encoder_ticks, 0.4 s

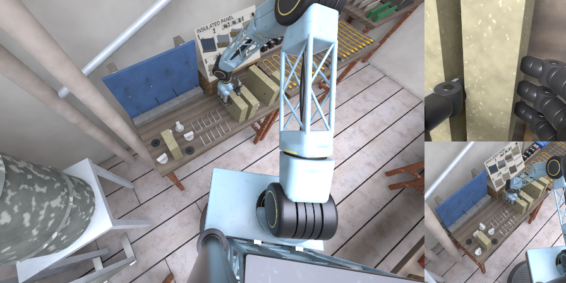R joints -5 54 23 103 -68 39 -53, 722 190 144, 20 -24 -95, -62 72 -31, 48, tips 0 -37 175, 30 35 178, 0 35 178, -30 35 178. Torso joints 636. Base. Camera 0 212 1015, 41 6 -91, 14 -99 0
1986,2668,2312,3215,1280,2493,1442,48,0,-37,175,30,35,178,0,35,178,-30,35,178,636,0,0,2048

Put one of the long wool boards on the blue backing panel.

1995,2653,2324,3221,1287,2504,1433,34,0,-20,171,30,24,176,0,24,176,-30,24,176,637,0,0,2048
